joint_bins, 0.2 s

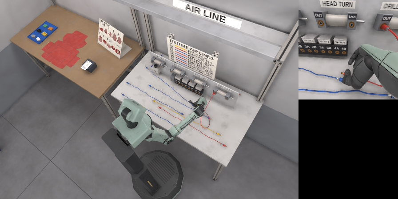R joints 11 16 96 31 -75 6, 679 46 59, 3 53 -84, 100 -5 0, 10, tips 22 36 128, 23 77 130, 8 52 89, -14 49 79. Torso joints 698. Base. Camera -129 -599 1925, 24 46 -86, 73 -67 -15

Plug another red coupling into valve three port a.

129 128 125 129 130 126 25 128 128 128 128 128 128 128 128 128 128 128 128 128 128 128 128
